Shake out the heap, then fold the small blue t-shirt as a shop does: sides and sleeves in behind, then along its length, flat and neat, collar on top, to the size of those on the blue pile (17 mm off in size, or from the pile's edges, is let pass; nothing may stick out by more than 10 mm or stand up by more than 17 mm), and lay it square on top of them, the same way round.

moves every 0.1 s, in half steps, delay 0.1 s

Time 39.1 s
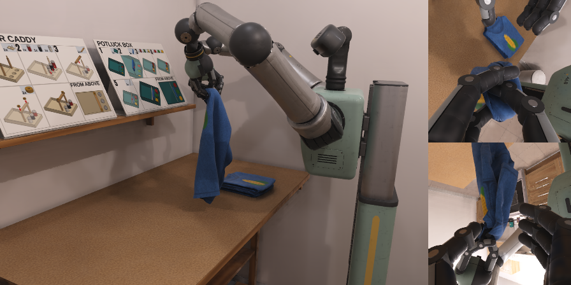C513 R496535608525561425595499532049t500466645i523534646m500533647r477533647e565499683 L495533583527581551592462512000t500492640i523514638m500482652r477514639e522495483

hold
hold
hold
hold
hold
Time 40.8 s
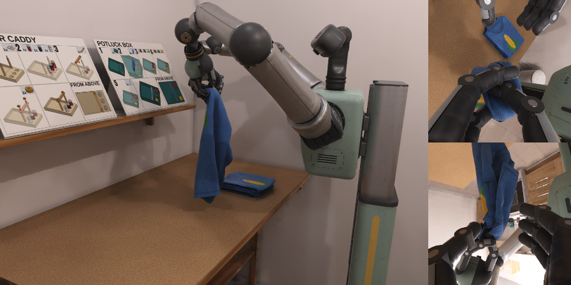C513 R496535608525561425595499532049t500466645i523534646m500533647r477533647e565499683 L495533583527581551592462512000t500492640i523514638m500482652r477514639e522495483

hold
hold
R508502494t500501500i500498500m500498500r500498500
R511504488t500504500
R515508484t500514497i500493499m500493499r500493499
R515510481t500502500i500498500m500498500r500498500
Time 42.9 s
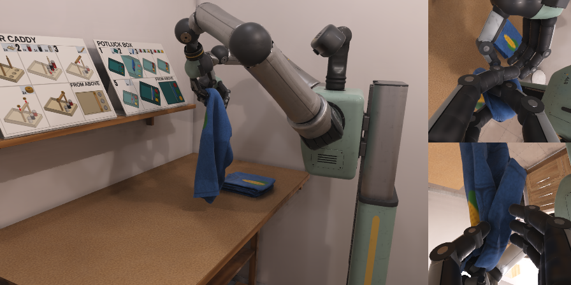C513 R503546592525561425595499532025t500478645i523521646m500521646r477521646e563504685 L495533583527581551592462512000t500492640i523514638m500482652r477514639e522495483

hold
hold
hold
hold
hold
hold
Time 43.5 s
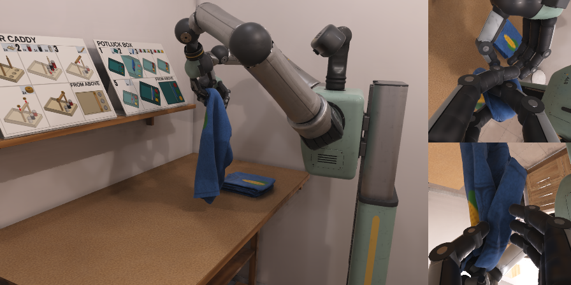C513 R503546592525561425595499532026t500478645i523521646m500521646r477521646e563504685 L495533583527581551592462512000t500492640i523514638m500482652r477513640e522495483

hold
hold
R503500500t500502500i500498500m500497500r500497500
R501500499t500503499i500499500m500499500r500499500
R503502497t500501500
Rt500504500i500497500m500497500r500497500
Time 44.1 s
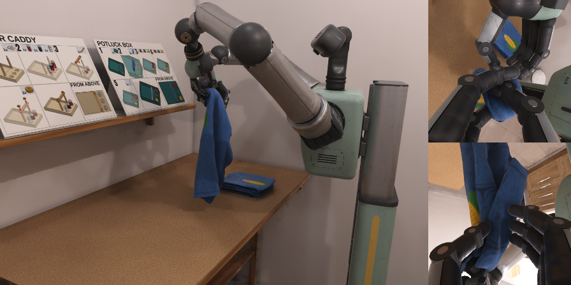C513 R503546592525561425595499532023t500479645i523520646m500520646r477520646e563504685 L495533583527581551592462512000t500492640i523514638m500482652r477514639e522495483

R503500500t500504500i500496500m500495500r500495500
R503500500t500505500i500496500
R503500497t500505500i500496500m500495500r500495500
R503500497t500504500i500496500m500495500r500495500
Rt500505500i500496500m500495500r500495500
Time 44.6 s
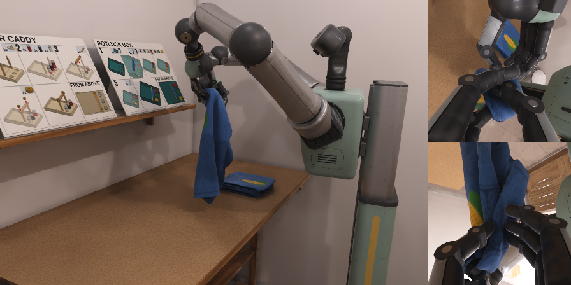C513 R503547591525561425595499532012t500484645i523515646m500514647r477514647e562504685 L495533583527581551592462512000t500492640i523514638m500482652r477514639e522495483

R504500498t500505500i500496500m500495500r500495500
Ri500496500m500495500r500495500
Rt500505500i500496500m500495500r500495500
Rt500505500i500496500m500495500r500495500
Rt500505500i500495500m500494500r500495500
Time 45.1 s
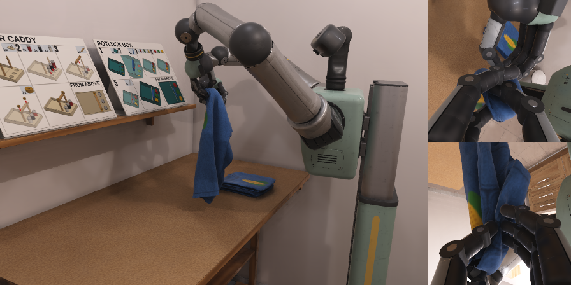C513 R503547591525561425595499532001t500489645i523510646m500508647r477507647e562504685 L495533583527581551592462512000t500492640i523514638m500482652r477514639e522495483

Rt500506500i500495500m500493499r500495500
Rt500502499i500495500m500492499r500495500
Ri500495500m500496498
Ri500495500
Rt500510496i500499499m500493497r500497498
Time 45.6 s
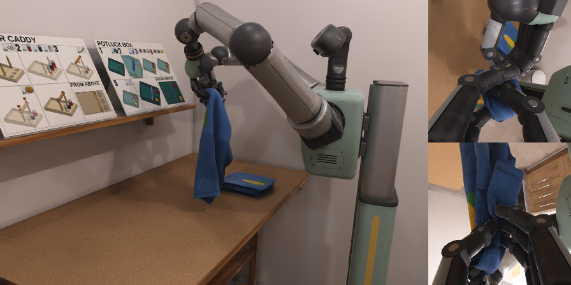C513 R503547591525561425595499532001t500489647i523504647m500507649r477502647e562504685 L495533583527581551592462512000t500492640i523514638m500482652r477513640e522495483

Rt500515494i500498498m500490496r500495497
Rt500518492i500497497m500488495r500494496
hold
Rr500496498
hold
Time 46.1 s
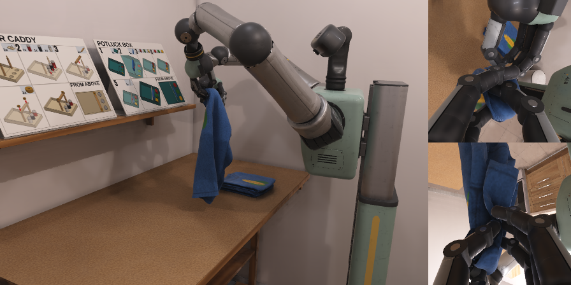C513 R503547591525561425595499532000t500492645i523499644m500510649r477498645e562504685 L495533583527581551592462512000t500492640i523514638m500482652r477514639e522495483

hold
hold
hold
hold
hold
R503492506500504503500
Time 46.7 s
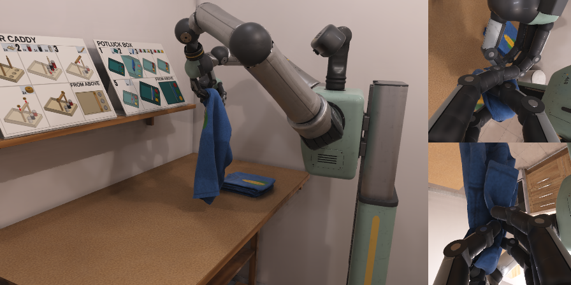C513 R503547591525561425595499532000t500493645i523499644m500510649r477498645e562504685 L495533583527581551592462512000t500491640i523514638m500482652r477513640e522495483

R505486510500506503500
R508478515501510501500
R508474521503512503500
R506472522502512504500
R508474521502514504500
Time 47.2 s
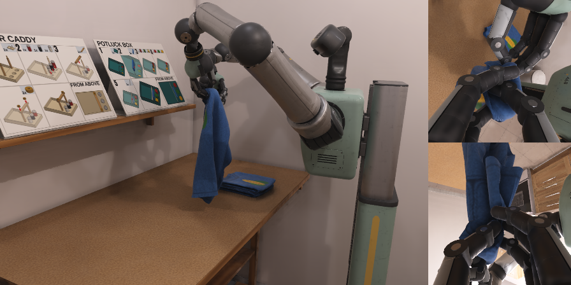C513 R504544593520562424597501526000t500493645i523499644m500510649r477497644e567503688 L495533583527581551592462512000t500492640i523514638m500482652r477514640e522495483

R508474521502514504500
R508476518501510501500e526488510
R506482514501508501500
R505486510501506501500
hold
